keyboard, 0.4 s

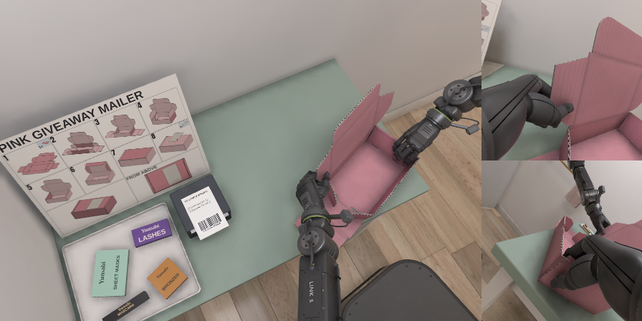R 447 926 426, -22 96 -19, -72 -29 -64, 10, tips 10 26 106, 19 48 106, 1 50 107, -11 52 103, -23 54 92. L 204 860 344, 59 50 63, 67 12 -73, 0, tips 24 -42 101, 19 -49 107, 4 -45 105, -10 -34 99, -23 -40 92. Base. Camera 1738, 0 91 41, 100 0 0

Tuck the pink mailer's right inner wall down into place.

R> d1 r1 k4 j4 x10
